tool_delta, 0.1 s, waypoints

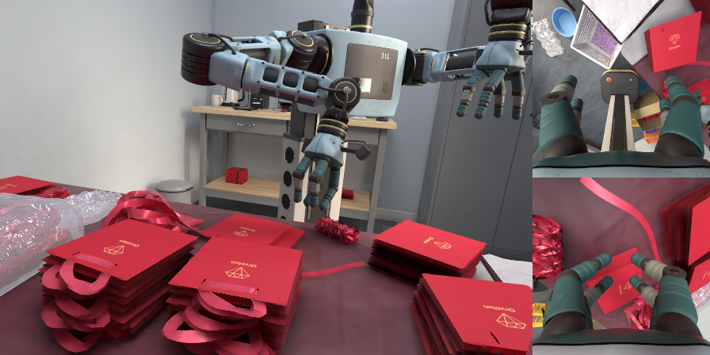R 104 212 679, -24 92 -31, -56 -40 -73, 24, tips 19 -20 131, 19 20 131, -19 20 131, -19 -20 131. L 458 19 731, 0 100 0, -87 0 -48, 112, tips 19 66 131, 19 -66 131, -19 -66 131, -19 66 131. Camera 1057, 2 25 97, 100 -6 0

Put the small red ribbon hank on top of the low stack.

R504474489517496510501i500500499m500500499 L500500500500500500500
